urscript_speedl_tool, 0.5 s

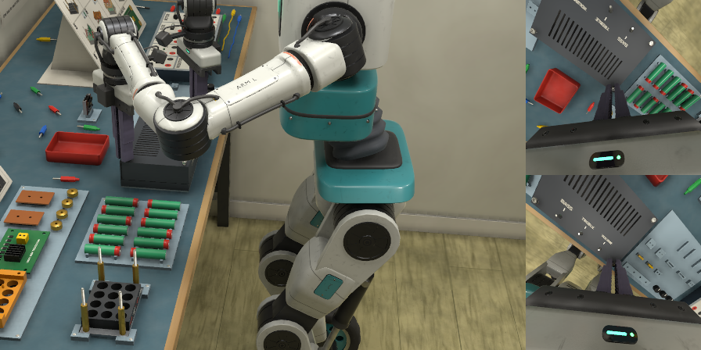R -108 903 1702, 0 100 0, -46 0 89, 8. L -246 903 1521, 0 100 0, 66 0 -75, 7. Base. Camera 984, 2 53 85, 100 -4 0

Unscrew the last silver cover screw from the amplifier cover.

speedl(in_tool([0.000, 0.001, 0.000, -0.01, 0.00, -1.73]), a=5) # right
rq_move(254) # right
speedl(in_tool([0.002, 0.001, 0.000, 0.00, 0.01, -1.72]), a=5) # left
rq_move(255) # left
set_base([0.000, 0.000, 0.000])
